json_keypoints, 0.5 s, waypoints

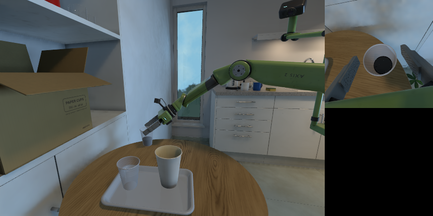R 688 -206 865, 78 21 -59, 26 -97 0, 94. Camera 439 469 1130, 23 -95 -22, -97 -23 -3
{"arm": {"points": [594.3, -230.7, 935.6, 673.4, -150.6, 865.0, 702.8, -260.7, 865.2]}}

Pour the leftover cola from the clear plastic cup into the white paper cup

{"arm": {"points": [594.1, -230.7, 935.7, 677.0, -164.3, 865.2, 699.1, -247.3, 865.4]}}
